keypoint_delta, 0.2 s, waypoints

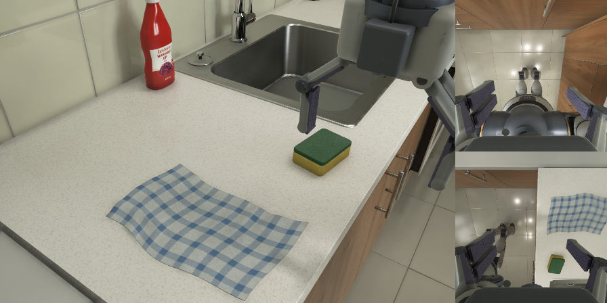R 138 232 318, 0 100 0, -82 0 58, 120. L 495 239 163, 0 100 0, -82 0 58, 120. Camera 456, 0 59 81, 100 0 0

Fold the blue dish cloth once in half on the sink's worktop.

R473519518471500519528500479 L500500500
